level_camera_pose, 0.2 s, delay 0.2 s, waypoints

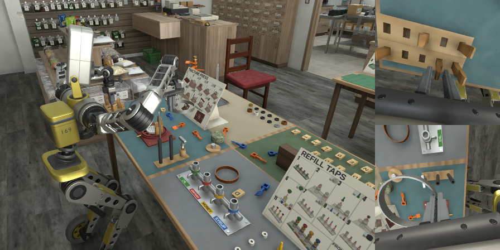R -72 519 1104, 0 100 0, -79 0 -62, 3. L -497 726 1634, 0 100 1, 51 1 -86, 23. Base. Camera 817, 0 48 88, 100 0 0
R482630526500600500421500438003 L376682659500600501551501414023 B500500500

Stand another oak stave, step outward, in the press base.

R482629526500600500421500438000 L376677659500600501551501414000
